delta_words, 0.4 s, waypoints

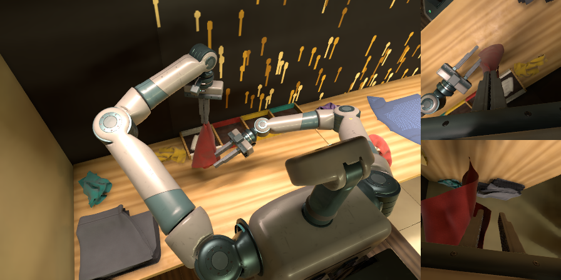R 9 894 704, -82 34 -46, 49 0 -87, 32. L -27 679 739, 0 100 0, -99 0 14, 2. Base. Camera 1097, -1 73 68, 100 1 0

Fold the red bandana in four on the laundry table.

R right 0 close 14 L right 0 tipaway 0 close 2 B500500500
